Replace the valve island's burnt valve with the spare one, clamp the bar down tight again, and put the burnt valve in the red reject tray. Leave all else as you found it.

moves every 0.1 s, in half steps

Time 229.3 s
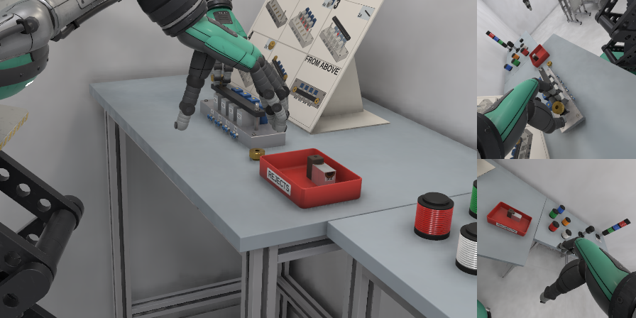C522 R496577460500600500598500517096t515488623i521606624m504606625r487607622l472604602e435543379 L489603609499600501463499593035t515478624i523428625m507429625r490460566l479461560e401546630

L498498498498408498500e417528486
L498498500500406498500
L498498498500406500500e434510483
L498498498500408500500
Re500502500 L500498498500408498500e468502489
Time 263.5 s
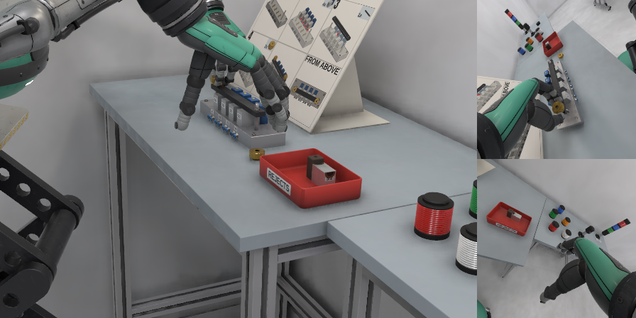C522 R496577460500600500598500517096t515488623i521606624m504606625r487607622l472604602e435544379 L489604609500600499451501587020t514471624i524436625m505436625r490458556l478458551e397546630

L498500502502564500500t501488497i499508498m501506498
L500500502500562500500
L500502502500562500500t501487497m500507498
L500502502502562500500
L500502502502562500500
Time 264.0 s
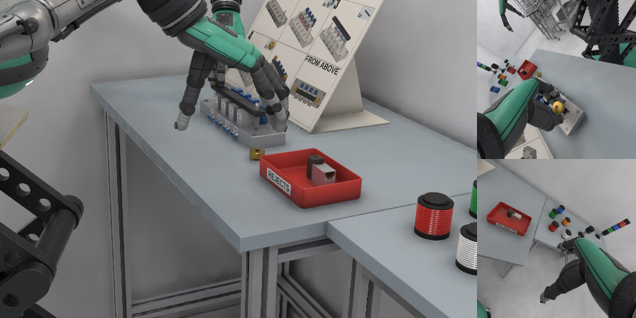C522 R496577460500600500598500517096t515488623i521606624m504606625r487607622l472604602e435544379 L489604609501600500506500600021t514471624i524436625m506435625r490457556l478458551e413541631

L500502502502562502500t502484495i498509497m500508497
L500502502502562502500t502482494i498510496m500509496
L500502502502562500500t503481494i498511497e554482489
L500502502500562500500
L500500502500562500500
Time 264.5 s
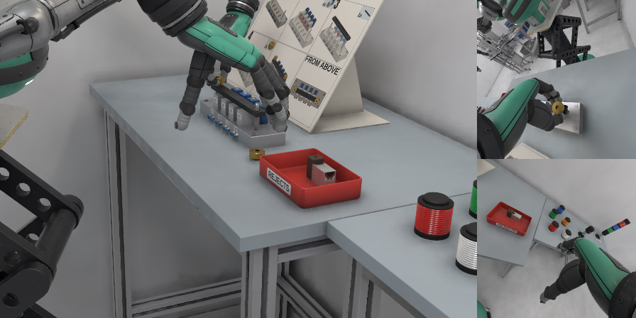C522 R496577460500600500598500517096t515488623i521606624m504606625r487607622l472604602e435543379 L489604609500600500559500581020t514471624i524436625m506436625r490457556l478458551e427538628

L500502502502562500500
L500502502502562500500
L498502502500562500500
L498502502500562500500e527490490
L500502502502562500500
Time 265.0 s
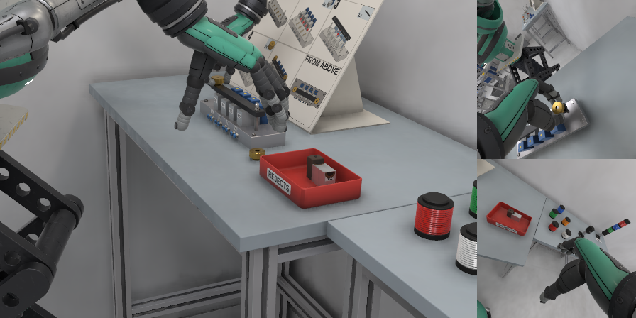C522 R496577460500600500598500517096t515488623i521606624m504606625r487607622l472604602e435544379 L489604609500600499593500537020t514471624i524436625m506436625r490457556l478458551e435536625

L500500502502542500500
L500502502500518500500
L500502502
hold
Lt503483495i498509497m500507498
Lt501493498i499504499m500503499
Lt500501500i500499500m500499500
Lt500501500
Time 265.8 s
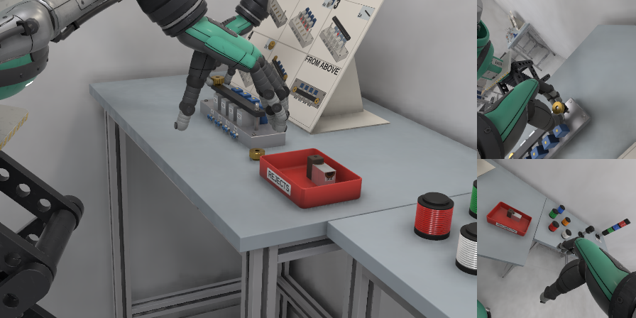C522 R496577460500600500598500517096t515488623i521606624m504606625r487607622l472604602e435544379 L489604609500600500598500518022t514472624i523436625m506435625r490457556l478458551e437535624

Lt500501500i500498500m500498500
Lt500502500i500498500m500498500
Lt500504500i500495500m500496500
Lt501508500i500492500m500491500r500502504l500500503
Lt501506500i500493500m500493500r500501504l500501504
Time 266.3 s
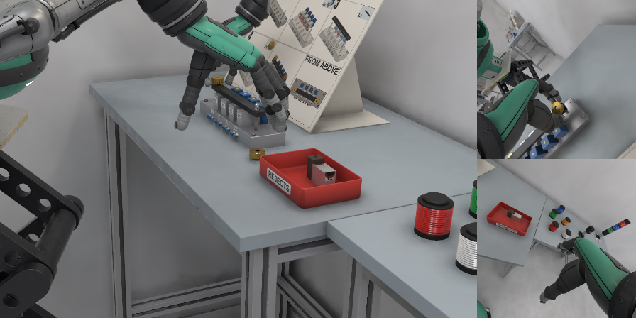C522 R496577460500600500598500517096t515488623i521606624m504606625r487607622l472604602e435544379 L489604609500600500598500518032t514477624i524430625m506430625r490458557l478458552e437535624

Lr500502507l501502506
Ll500501503
Lr500501505
L500498500r500500502l500500502
L500492500r500500502
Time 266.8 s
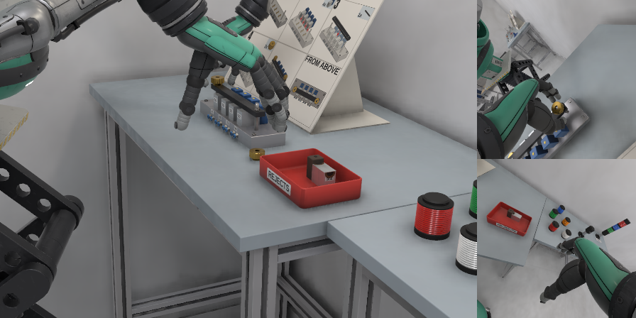C522 R496577460500600500598500517096t515488623i521606624m504606625r487607622l472604602e435544379 L489604609500600500598500518040t514481624i524426625m506425625r490460565l478460557e437535624

L500486500500498500500
L500482500500486500500
L500482500500472500500
L500484498500464500500l501501501
L500484498500462500500
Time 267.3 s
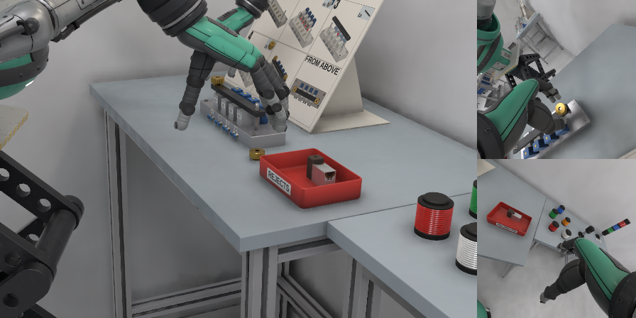C522 R496577460500600500598500517096t515488623i521606624m504606625r487607622l472604602e435544379 L489600609500600500594500534040t514481624i524426625m506425625r490460566l478460559e435535625

L500484498500460500500
L501484496500460500500
L501488496500462500500
L503490495500462500500
L501492494500462500500e480496508
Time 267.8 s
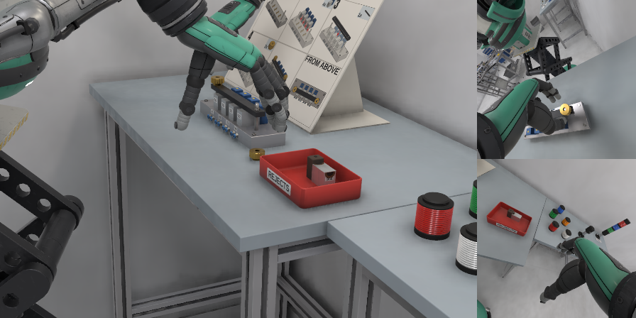C522 R496577460500600500598500517096t515488623i521606624m504606625r487607622l472604602e435544379 L490596608500600500576500565040t514481624i524426625m506425625r490460566l479461559e431536627

L502492490500460500500
L503490486500460500500
L504492482498462500500
L505492477498462498500
L506492473500462500500
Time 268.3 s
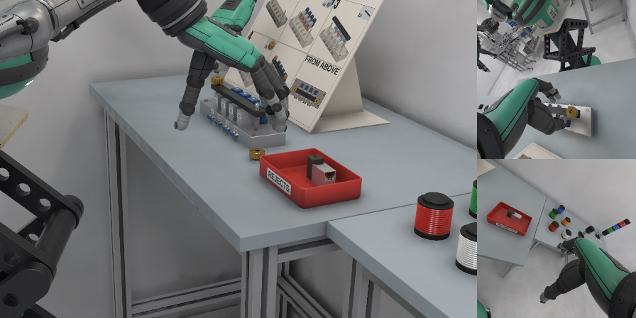C522 R496577460500600500598500517096t515488623i521606624m504606625r487607622l472604602e435544379 L491594604500600500549500587040t514481624i524426625m506425625r490460566l479461559e425537629

L507492467500462500500
L508492463500462500500
L509494459500460498500
L510494455498460498500
L510494453498462500500
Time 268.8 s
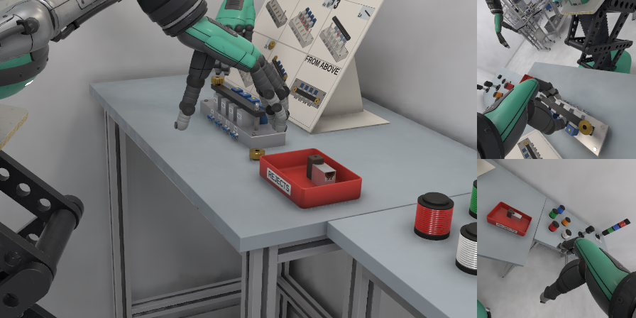C522 R496577460500600500598500517096t515488623i521606624m504606625r487607622l472604602e435544379 L493593594500600501515499599040t514481624i524426625m506425625r490460566l479461559e419538630

L510496453498462500500
L510500453500462500500
L512500454500462498500
L512500454498460498500
L513500452498460500500
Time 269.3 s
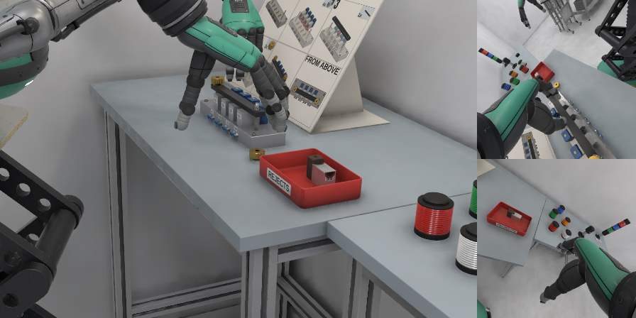C522 R496577460500600500598500517096t515488623i521606624m504606625r487607622l472604602e435544379 L497592582500600500480500598040t514481624i524426625m506425625r490460566l479461559e416540630

L515502450500462500500
L518502449500462498500
L518502449498460498500
L515502450498460500500
L515504452500462500500
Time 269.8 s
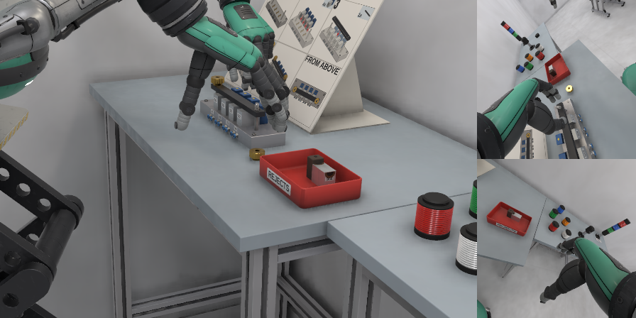C522 R496577460500600500598500517096t515488623i521606624m504606625r487607622l472604602e435544379 L501593568500600500447500585040t514481624i524426625m506425625r490460566l479461559e417539630

L515504452500462500500
L514504454500462498500
L513504458500460498500e526484495
L510506463498460500500e528482494
L510506465498460500500
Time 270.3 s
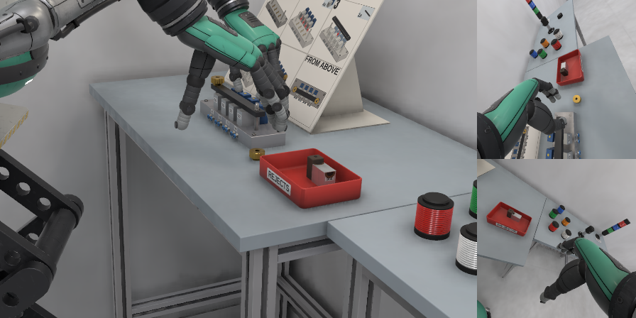C522 R496577460500600500598500517096t515488623i521606624m504606625r487607622l472604602e435543379 L505594557500600500421500561040t514481624i524426625m506425625r490460566l479461559e424536629

L507514467500460500500
L507518467500460498500
L507526471500460500500
L506528473500462500500
L507530477500462500500
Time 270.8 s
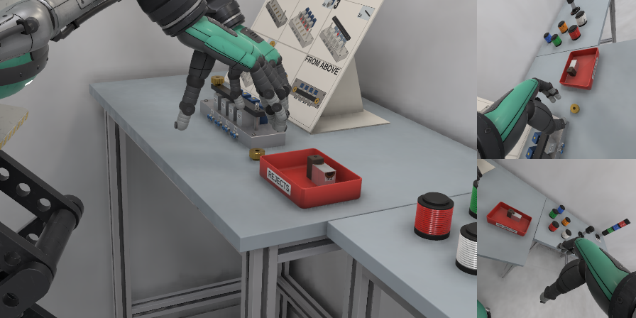C522 R496577460500600500598500517096t515488623i521606624m504606625r487607622l472604602e435544379 L507600549500600500405500530040t514481624i524426625m506425625r490460566l479461559e435534625

L506530481500460498500
L503528488500460498500
L501524494500460500500e540500476
L498522498500460500500e538498476
L498522498500462500500e536502477
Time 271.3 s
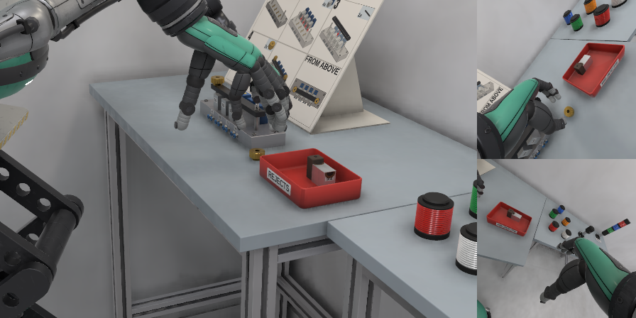C522 R496577460500600500598500517096t515488623i521606624m504606625r487607622l472604602e435544379 L508607546500600500400500495040t514481624i524426625m506425625r490460566l479461559e446534619

L500522500500472500500e526506483
L502518500500486500500
L500518500
L498518500
L498516500
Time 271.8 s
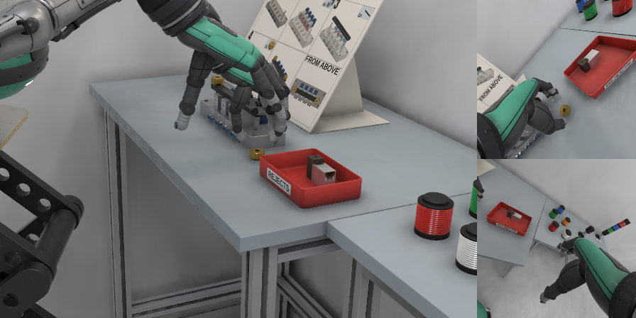C522 R496577460500600500598500517096t515488623i521606624m504606625r487607622l472604602e435544379 L508612546500600500402500482040t514481624i524426625m506425625r490460566l479461559e451536616

L500514500
L500512500
L500512500
L500508502
hold
